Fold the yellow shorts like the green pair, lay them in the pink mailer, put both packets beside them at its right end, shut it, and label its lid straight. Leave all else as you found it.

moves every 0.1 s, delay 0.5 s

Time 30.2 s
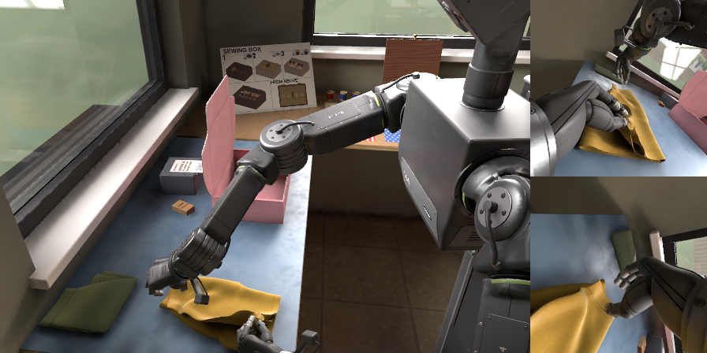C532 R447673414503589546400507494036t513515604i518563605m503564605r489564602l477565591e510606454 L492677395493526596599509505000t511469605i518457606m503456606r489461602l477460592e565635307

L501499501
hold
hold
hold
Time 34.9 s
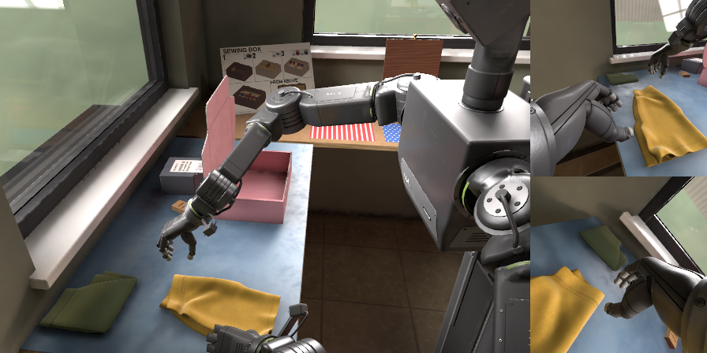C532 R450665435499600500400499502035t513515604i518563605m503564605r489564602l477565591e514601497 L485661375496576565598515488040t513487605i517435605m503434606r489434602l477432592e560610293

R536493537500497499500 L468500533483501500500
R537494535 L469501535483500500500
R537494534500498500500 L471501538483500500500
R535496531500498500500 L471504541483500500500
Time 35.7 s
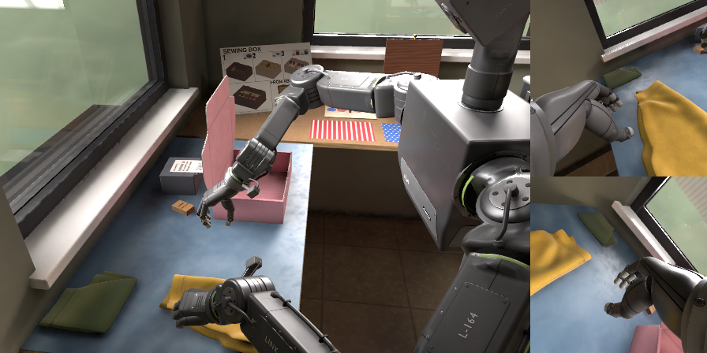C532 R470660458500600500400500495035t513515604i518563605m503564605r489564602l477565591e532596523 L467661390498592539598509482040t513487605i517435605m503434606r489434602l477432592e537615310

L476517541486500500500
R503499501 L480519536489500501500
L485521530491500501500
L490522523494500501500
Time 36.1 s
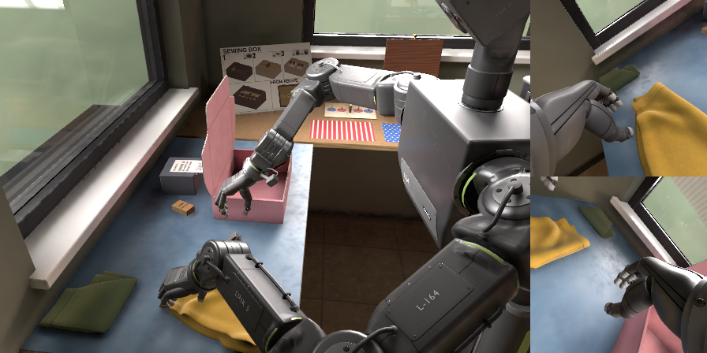C532 R480659467499600500400499493035t513515604i518563605m503564605r489564602l477565591e542594531 L457664403500598521598504481040t513487605i517435605m503434606r489434602l477432592e524616327

L494523517496500501500
L496520512
L498516508
L499510504499500501500
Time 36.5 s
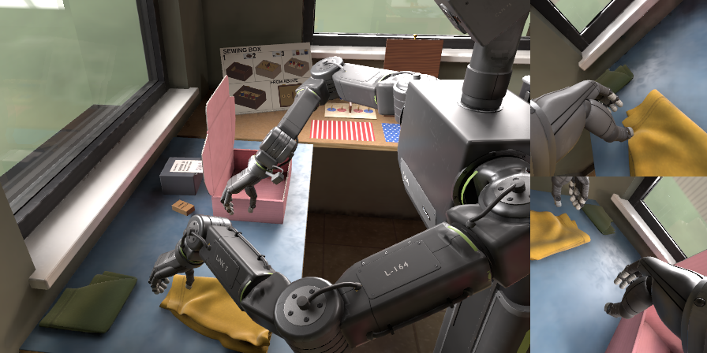C532 R482659469500600500400500492035t513515604i518563605m503564605r489564602l477565591e545594533 L449669416501600506598500481040t513487605i517435605m503434606r489434602l477432592e516615347

hold
hold
hold
hold
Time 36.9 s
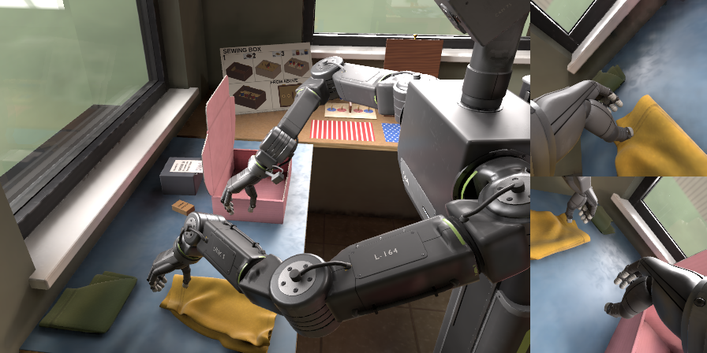C532 R482659470500600500400500492035t513515604i518563605m503564605r489564602l477565591e545594533 L446676422501600500598499481040t513487605i517435605m503434606r489434602l477432592e516617359

hold
hold
R501499498 L501499498
L501499497
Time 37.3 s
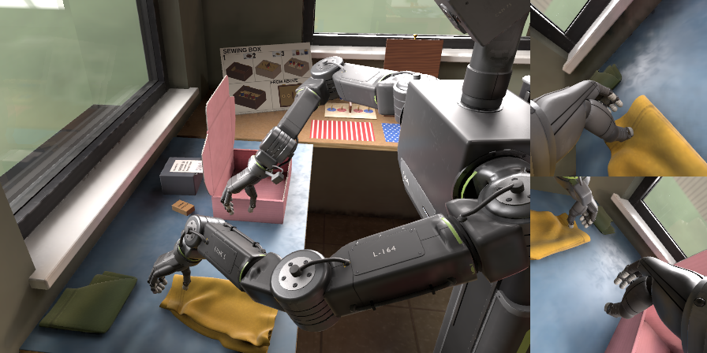C532 R482659470500600500400500492035t513515604i518563605m503564605r489564602l477565591e545594533 L446679423500600499598499481040t513487605i517435605m503434606r489434602l477432592e516618362

hold
R501499498
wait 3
L501501499
L500505499
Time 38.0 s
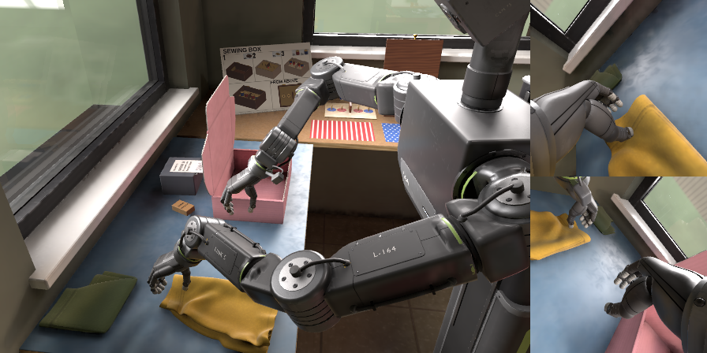C532 R482659469500600500400500492035t513515604i518563605m503564605r489564602l477565591e545594533 L446679423500600499598500481040t513487605i517435605m503434606r489434602l477432592e516618361

L499509499
L499512499
L500512500
L501511499
L501509499
L501506499
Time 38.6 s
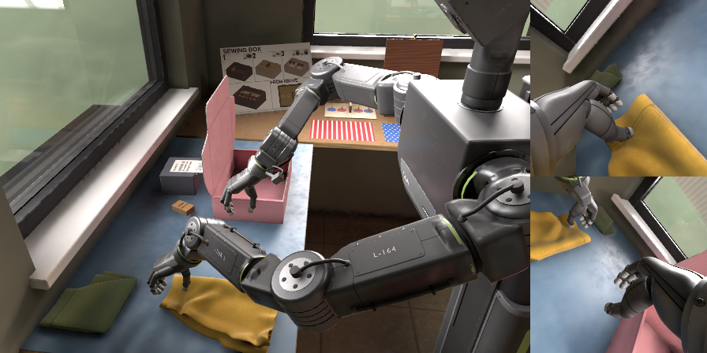C532 R482659469500600500400500492035t513515604i518563605m503564605r489564602l477565591e545594533 L445679423500600499598500481040t513487605i517435605m503434606r489434602l477432592e516618362

L501504499
L501504499
hold
hold
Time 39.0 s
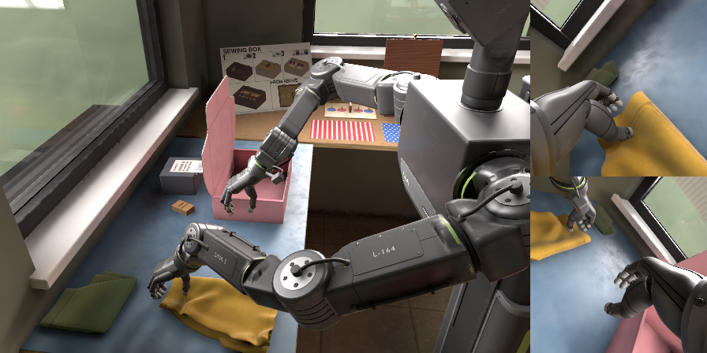C532 R482659469500600500400500492035t513515604i518563605m503564605r489564602l477565591e545594533 L445683423500600499598499481040t513487605i517435605m503434606r489434602l477432592e517620364

L501502499
hold
hold
hold
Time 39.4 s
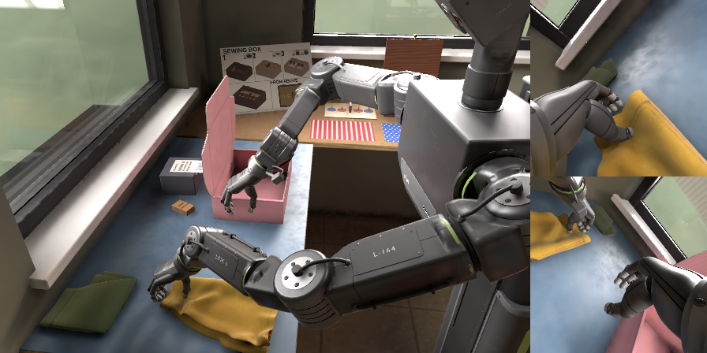C532 R482659469500600500400500492035t513515604i518563605m503564605r489564602l477565591e545594533 L445685423500600499598500481040t513487605i517435605m503434606r489434602l477432592e517620364

L502502499t500495500i500505500m500506500r500505500l500505500
L503502498
L504502498i500505500m500506500r500505500l500505500
L504502498t501495500i500505500m500506500r500505500l500505500
L505502498i500505500m500506500r500505500l500505500
L505502498t500495500i500505500m500506500r500505500l500505500
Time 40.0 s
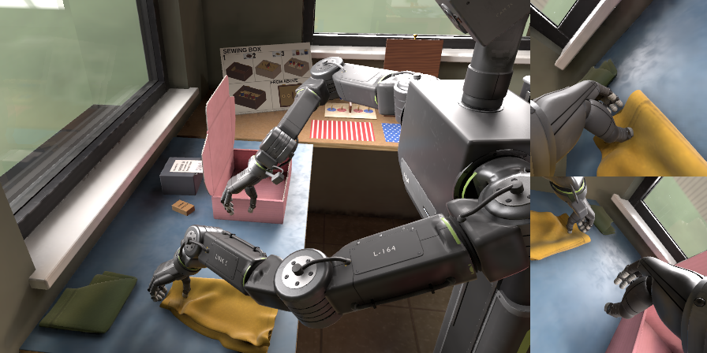C532 R482659469500600500400500492035t513515604i518563605m503564605r489564602l477565591e545594533 L445685423501600499598499481040t512487604i517435605m503435606r489434602l477432592e517620365

L505502498t500495500i500505500m500506499r500505500l500505500
L505503498t500495500i500505500m500506499r500505500l500505500
L505502498t501495500i500506500m500506500r500505500l501505500
L506502498t500495500i500506500m500505500r500505500l501506500
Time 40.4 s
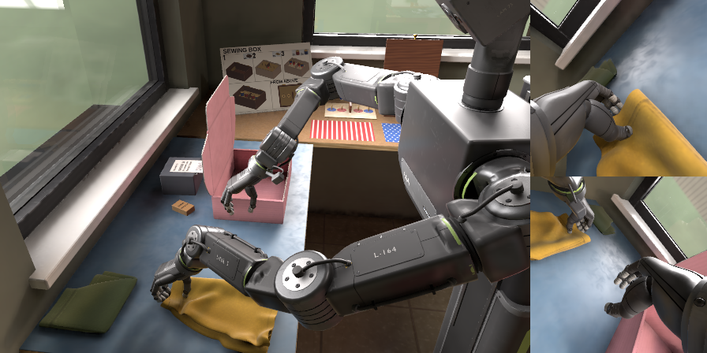C532 R482659469500600500400500492035t513515604i518563605m503564605r489564602l477565591e545594533 L446685423501600499598499481029t512484604i517442605m503442606r489441602l476439592e517621364

L505503498t500495500i500508499m500505500r500505500l500505500
L504503498t500495500i500508499m500506499r500505500l500505500
Lt500494500i500507500m500506500r500506500l500505500
L502502498t500494500i500506499m501507499r500506500l500505500
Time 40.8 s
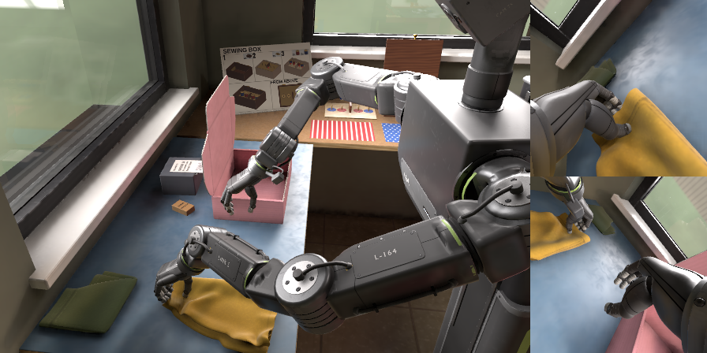C532 R482659469500600500400500492035t513515604i518563605m503564605r489564602l477565591e545594533 L447684423500600499598499481019t512480604i517446606m503449605r489447602l476445592e518621363

Li500507499m501508499r500506500l500505500
Li500503499m501504498r500506499l500506500
Lt501490497i500505498m500505497
Lt501485495i499507497m500506496
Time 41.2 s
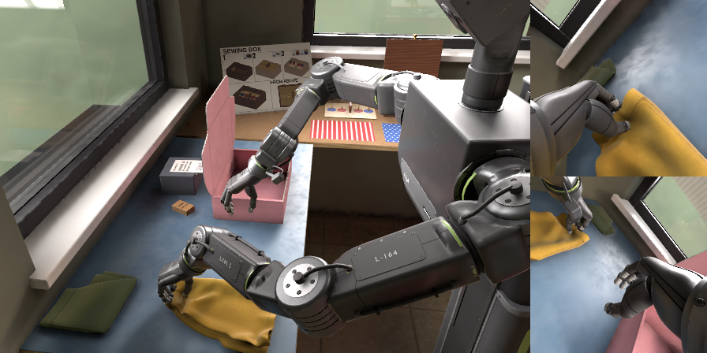C532 R482659469500600500400500492035t513515604i518563605m503564605r489564602l477565591e545594533 L448684423500600499598500481010t512476605i518453606m503453606r489453603l477452592e518621362

Lt501485495i499508497
Lt501487496i499507498
Lm501505498
L502503499
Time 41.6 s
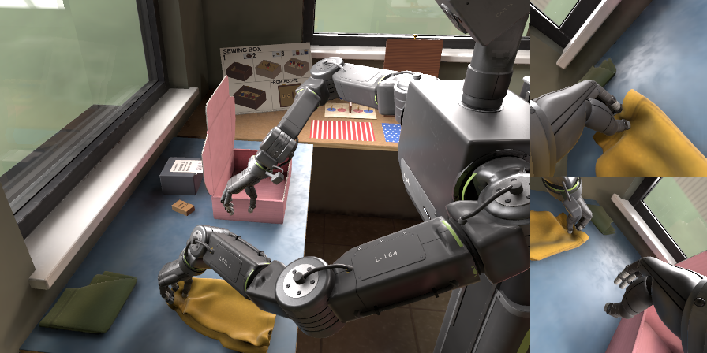C532 R482659469500600500400500492035t513515604i518563605m503564605r489564602l477565591e545594533 L448684423500600499598500481006t513475606i518457606m503456607r489459603l477458592e518621361

hold
L501499499t501483494i499509496m501507497
L502499499501499501500t502476491i498512495m501508496
L503497499501499502500t502476490m501508496
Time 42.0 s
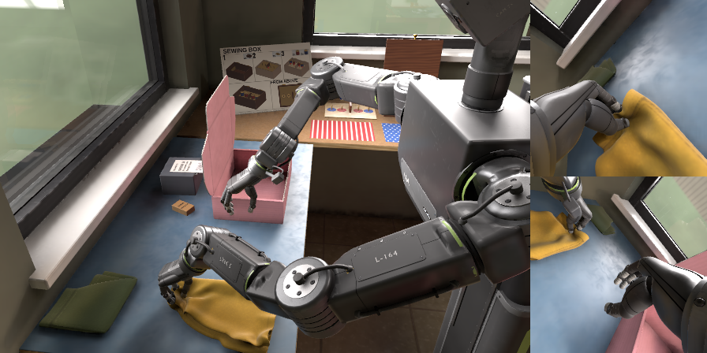C532 R482659469500600500400500492035t513515604i518563605m503564605r489564602l477565591e545594533 L448684422500600499598500481001t513472605i518458605m502457606r489461602l477460592e518621361

L505493498502499504500t502475490i497512494m501509496
L506488498502499505500i495509496
L507485498502500506500i496511495
L508482497501500506500i499514494
L509482497501500506500
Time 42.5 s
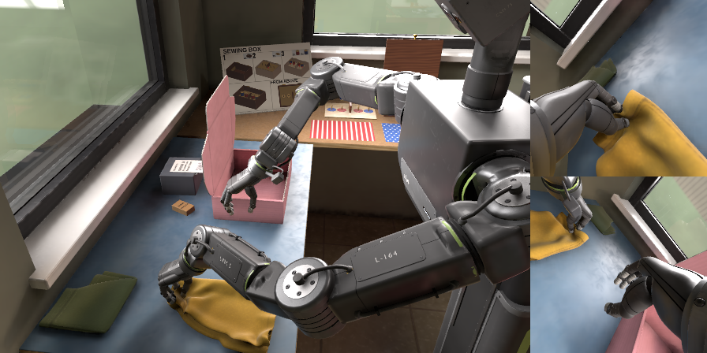C532 R482659469500600500400500492035t513515604i518563605m503564605r489564602l477565591e545594533 L448684422500600500598500481000t513471605i521460605m503458606r489461602l477460592e518621361

L509483497501500505500
L508487498501500504500t505477490m502509495
L506491498
hold
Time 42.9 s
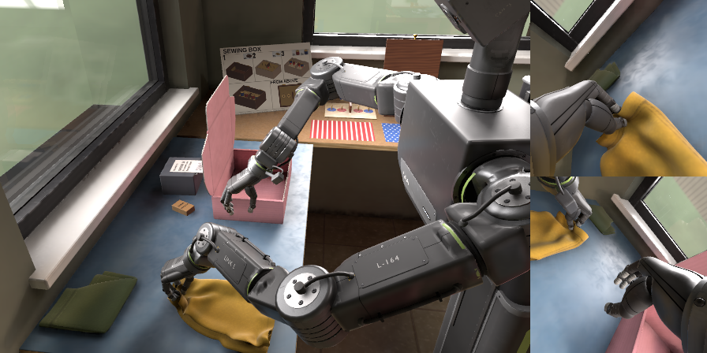C532 R482659469500600500400500492035t513515604i518563605m503564605r489564602l477565591e545594533 L449681422494600501598506482000t510469604i515459605m503459606r489461602l477460592e518622357

L502497499500500501500
hold
hold
hold
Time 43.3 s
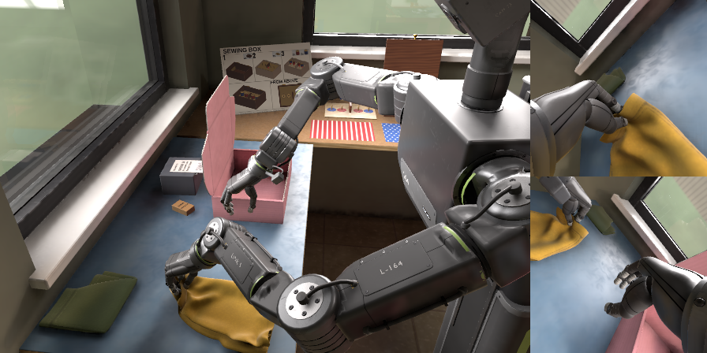C532 R482659469500600500400500492035t513515604i518563605m503564605r489564602l477565591e545594533 L451676422489599502598511482000t511469604i519461605m506459606r489461602l477460592e518622353

L502496499501500501500
L503493500
L505491500501500503500
L508489499501500504500
L512486497501500506500
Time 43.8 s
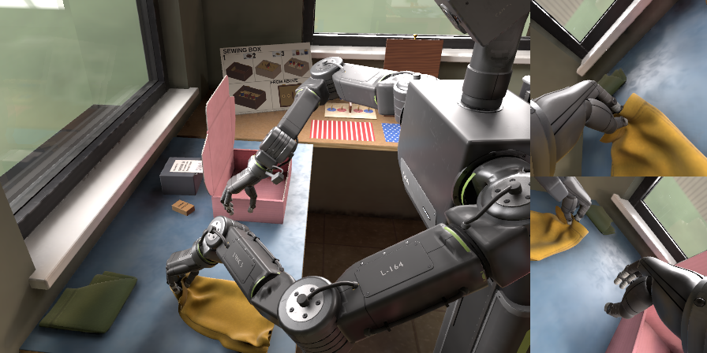C532 R482659469500600500400500492035t513515604i518563605m503564605r489564602l477565591e545594533 L452675422488599502598512482000t512469604i519461605m507459607r489461602l477460592e519622352

L516483496501500507500e502498484
L522480494502500508500
L527478493502500509500
L532479492502500509500
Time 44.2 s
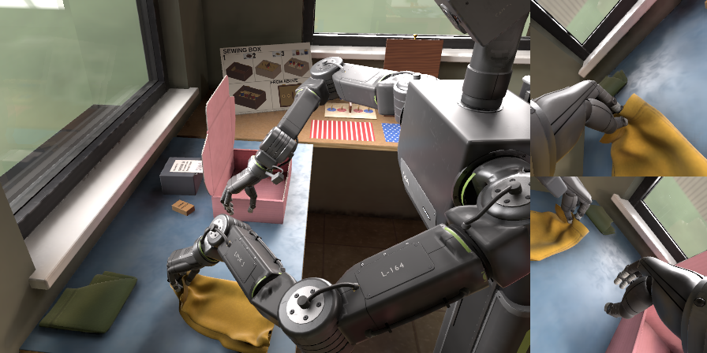C532 R482659469500600500400500492035t513515604i518563605m503564605r489564602l477565591e545594533 L452673422486599503597514482000t512469604i519461605m507459607r489461602l477460592e519621351

L535481493502500510500
L537484493502500510500
L538487492502500510500e511507481
L538490492502500510500
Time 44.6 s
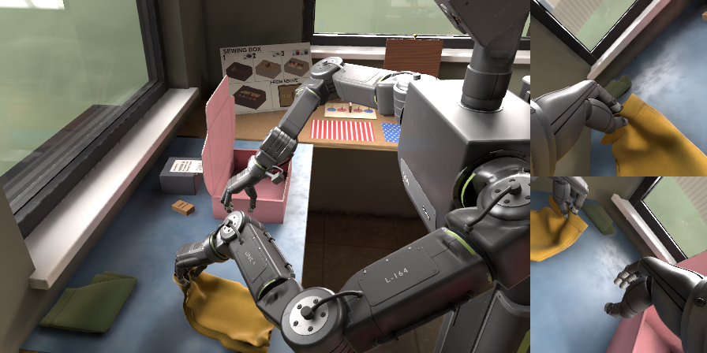C532 R482659469500600500400500492035t513515604i518563605m503564605r489564602l477565591e545594533 L457668421479598504596522482000t512469604i519461605m507459607r489461602l477460592e519621346

L539494492502500510500
L540497493502500510500
L540499493502500510500e525525489
L539501493502500510500e536536491
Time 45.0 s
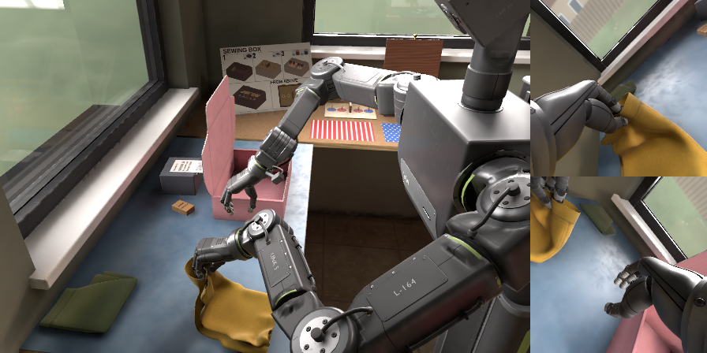C532 R482659469500600500400500492035t513515604i518563605m503564605r489564602l477565591e545594533 L467662419468595506593533483000t512469604i519461605m507459607r489461602l477460592e523623339

L538503492502500510500e542540492
L536506492502500510500e544537492
L534508492502500511500e543532492
L532512492502499511500e543528492
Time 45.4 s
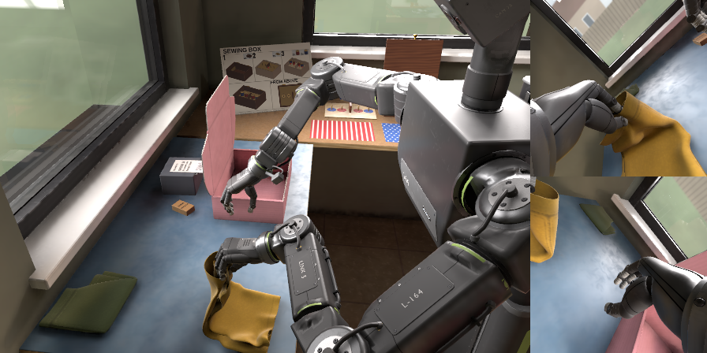C532 R482659469500600500400500492035t513515604i518563605m503564605r489564602l477565591e545594533 L479660417458590508589543483000t512469604i519461605m507459607r489461602l477460592e527626334

L531515492502499511500e544525493
L528516493502500510500e543522494
L525515494501500510500e541519494
L520515494501500509500e535515496
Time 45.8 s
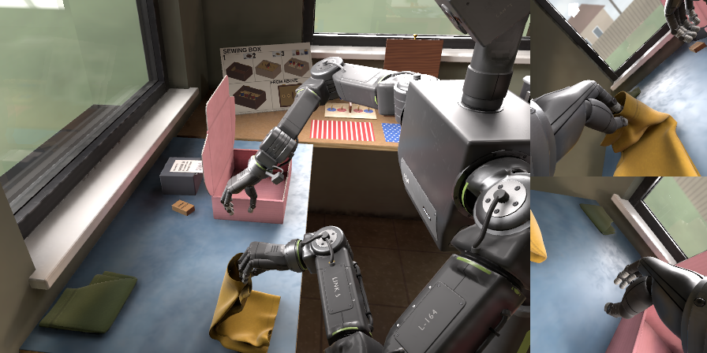C532 R482659469500600500400500492035t513515604i518563605m503564605r489564602l477565591e545594533 L490661415449585511584553484000t512469604i519461605m507459607r489461602l477460592e538637331

L516514495501500508500
L513513497501500506500e524509499
L510511499501500505500
L508509500501500504500e519507502
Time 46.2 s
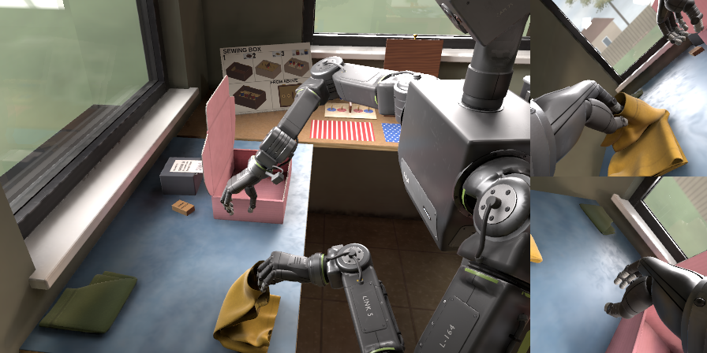C532 R482659469500600500400500492035t513515604i518563605m503564605r489564602l477565591e545594533 L499665413439578512577562486000t512469604i519461605m507459607r489461602l477460592e552646328

L505506500
L504504499
L502502499e507503501
hold
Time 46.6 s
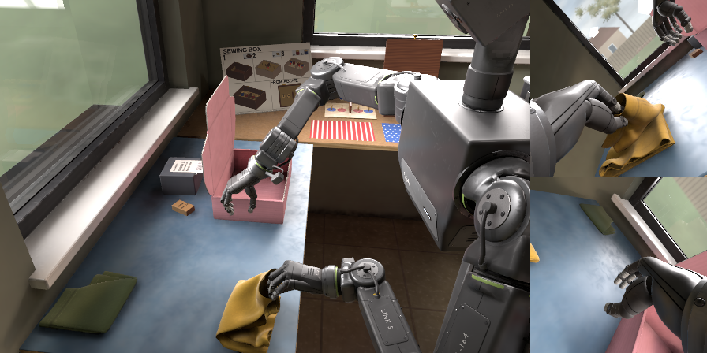C532 R482659469500600500400500492035t513515604i518563605m503564605r489564602l477565591e545594533 L503669411433573513572568487000t512469604i519461605m507459607r489461602l477460592e561650327

hold
hold
hold
L502501499500500501500
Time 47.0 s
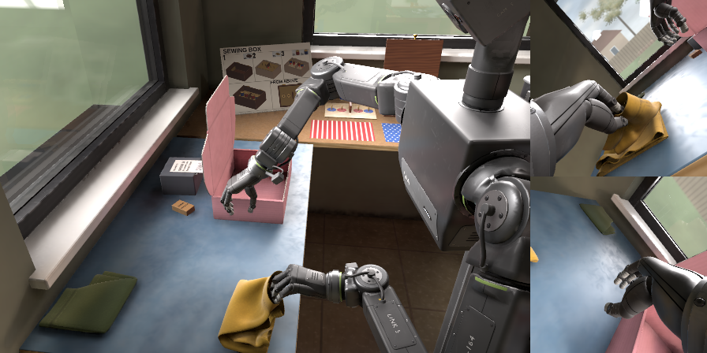C532 R482659469500600500400500492035t513515604i518563605m503564605r489564602l477565591e544594533 L505671411431571513570570487000t512469604i519461605m507459607r489461602l477460592e566651328

L503503499500500502500e508502501
L504506499501500503500
L505509499501500504500e515505503
L506511499501500504500
L507511499501500505500
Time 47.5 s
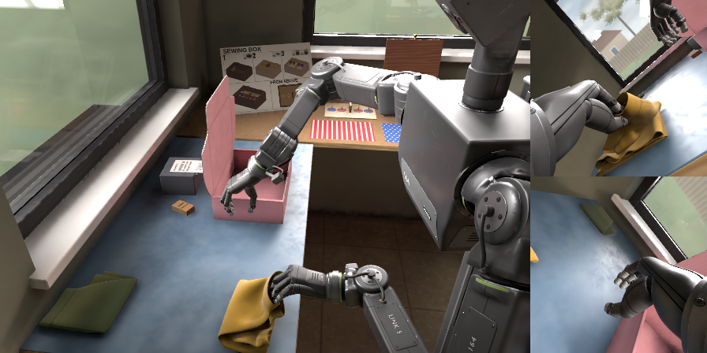C532 R482659469500600500400500492035t513515604i518563605m503564605r489564602l477565591e545594533 L505671411431571513570570487000t512469604i519461605m507459607r489461602l477460592e567652328

L508511499501500505500
L508511499501500505500
L508511499500500505500
L507511499500500505500
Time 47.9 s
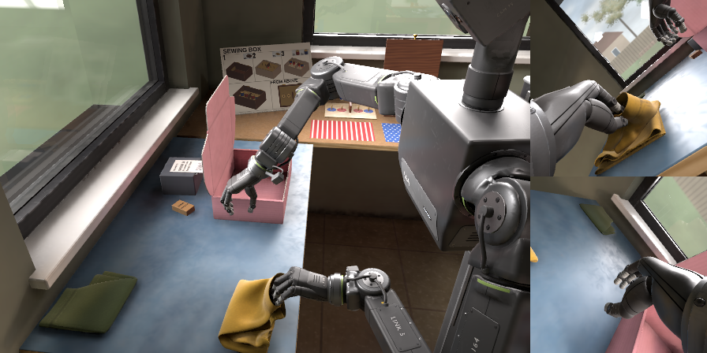C532 R482659469500600500400500492035t513515604i518563605m503564605r489564602l477565591e545594533 L506673411429569514568572487000t512469604i519461605m507459607r489461602l477460592e570653328

L506510499
L505508499501500503500
hold
hold
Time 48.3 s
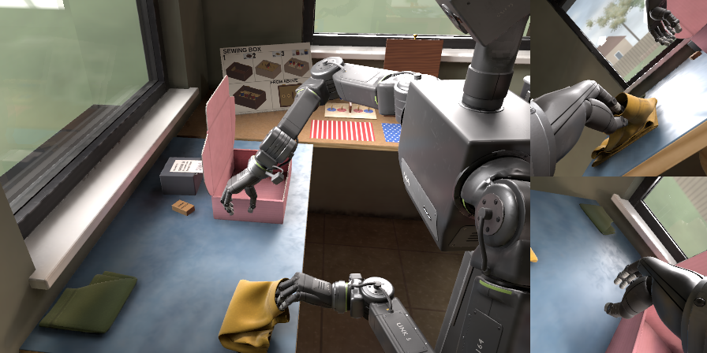C532 R482659469500600500400500492035t513515604i518563605m503564605r489564602l477565591e545594533 L507676411426565514564576488000t512469604i519461605m507459607r489461602l477460592e573654329

hold
hold
hold
Lt503483493i498507497m497506496r500497501l499496500
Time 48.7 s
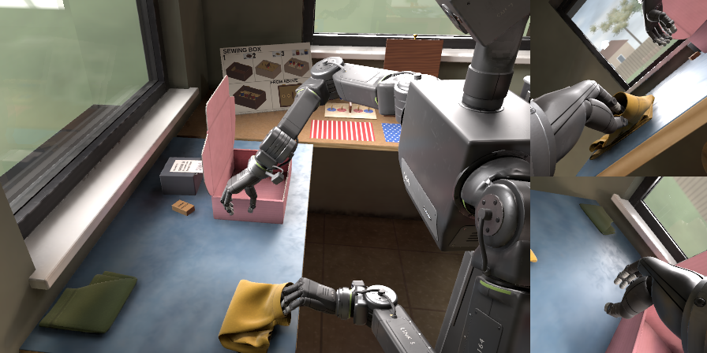C532 R482659469500600500400500492035t513515604i518563605m503564605r489564602l477565591e544594533 L509679411423562514561578488000t512469604i519461605m507459607r489461602l477460592e574654330

Lt502497498i499494500m497495498r499490501l498488501
Lt501510500i499483501m498482501r500484501l499480500
Lt502513501i499481501m499486500r500485500l500484500
Lt501514501i498483499m500487499r501491499
Lt500506500i499493499m500495498r501493499l501496499
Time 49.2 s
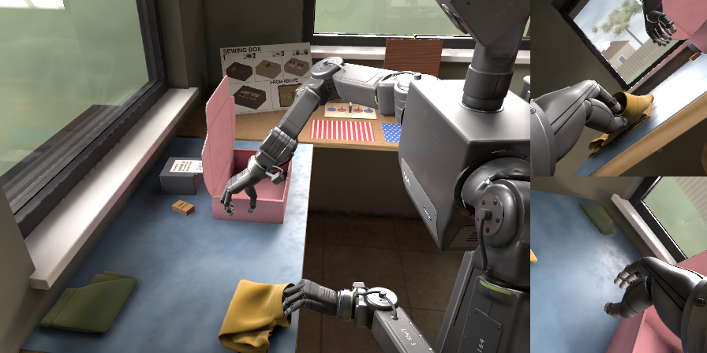C532 R482659469500600500400500492035t513515604i518563605m503564605r489564602l477565591e544594533 L509680411422561515560579489000t512469604i519461605m507458607r489461602l477460592e575654330

Lt500502500i500499500
Lr500497500l501498500
hold
hold
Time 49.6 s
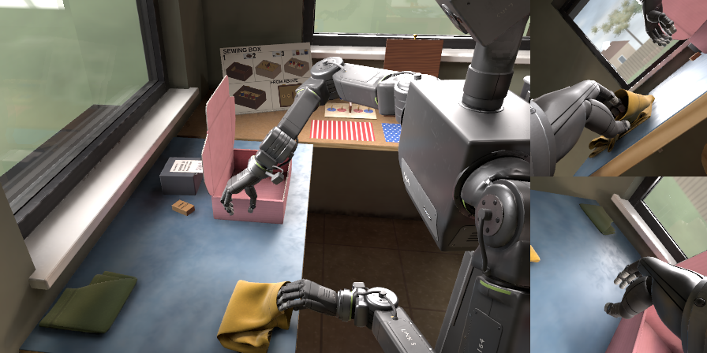C532 R482659469500600500400500492035t513515604i518563605m503564605r489564602l477565591e544594533 L509680411422561515560579489021t513477604i518444606m503444606r489445603l476441592e575654330

L504499499
L508499498500500499500
L513499497
L518499496499500498500
L522498495e521499495
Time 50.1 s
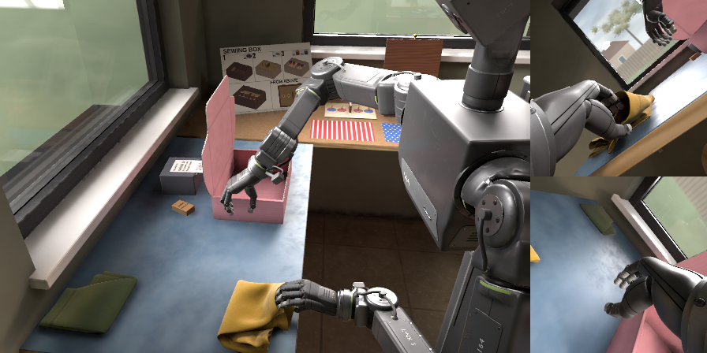C532 R482659469500600500400500492035t513515604i518563605m503564605r489564602l477565591e544594533 L509680411422561515560579489029t513481604i518440606m504440605r490440602l477438592e575654330

L524497494499500498500
L522495494499500497500
L520494493500501496500
L518493491499501495500
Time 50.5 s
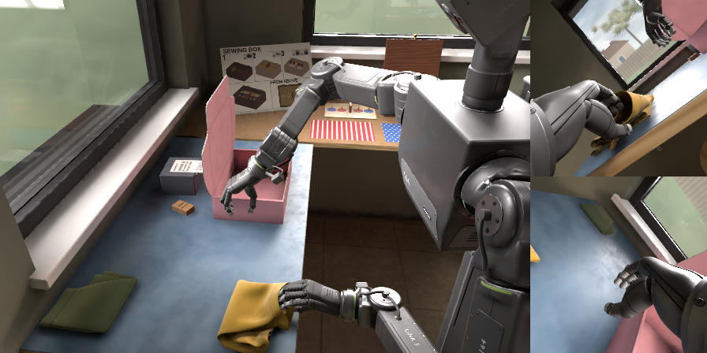C532 R482659469500600500400500492035t513515604i518563605m503564605r489564602l477565591e544594533 L512680411423562514561579489029t513481604i518441606m504440605r489440602l477438592e576654329

L517491489499502494500
L515488487498502493500
L512486486498502492500
L509487487498502492500
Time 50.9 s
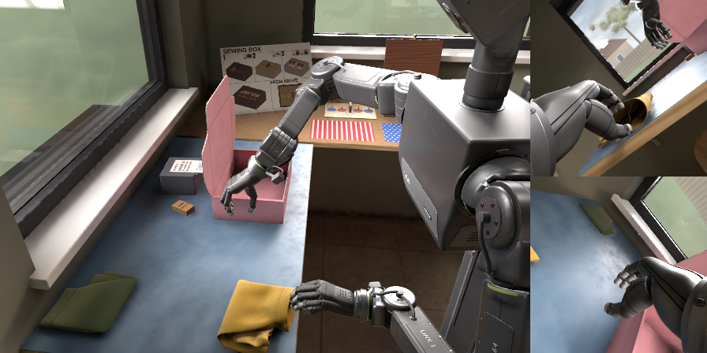C532 R482659469500600500400500492035t513515604i518563605m503564605r489564602l477565591e544594533 L519679409425564514563577488029t513481604i518441606m504440605r489440602l477438592e582654327

L506489489499502494500
L503492493
hold
L501498498500500499500
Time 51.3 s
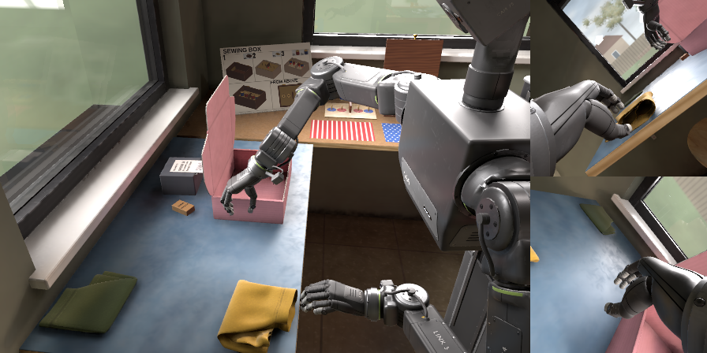C532 R482659469500600500400500492035t513515604i518563605m503564605r489564602l477565591e544594533 L524676406430570514568572485029t513481604i518441606m504440605r489440602l477438592e585651323

hold
hold
hold
Rt500498500i500502500m500501500r500502500l500502500 L499498498
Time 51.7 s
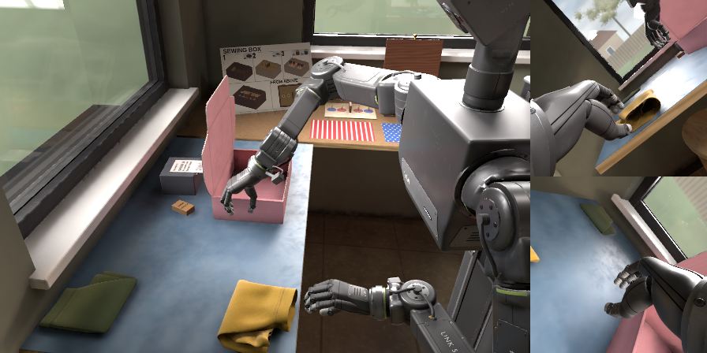C532 R482659469500600500400500492035t513515604i518563605m503564605r489564602l477565591e544594533 L526673403435574515572567483029t513481604i518441606m504440605r489440602l477438592e586648318

Rt500495500i500506500m500505500r500505500l500506500 L496497495500501499500
R501500497 L492495492500503498500
R502500493500501500500l500503500 L488494488499504496500
R501501486500502500500i500501500 L483491484499505495500
R501501479500503500500 L478489481498506494500
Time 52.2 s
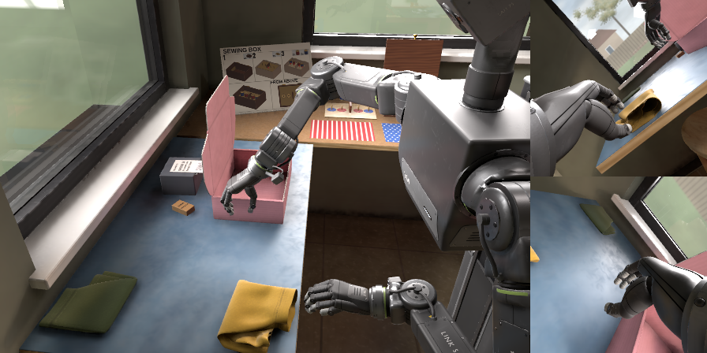C532 R482659469500600500400500492035t513515604i518563605m503564605r489564602l477565591e544594533 L526673402435575515573566483029t513481604i518441606m504440605r489440602l477438592e586648317

R500502471500504500500 L474487478498507493500
R500503464500504500500 L472487477497508492500
R500504460499505501500 L471487476497509491500
R500505458499505501500 L470486476497509491500
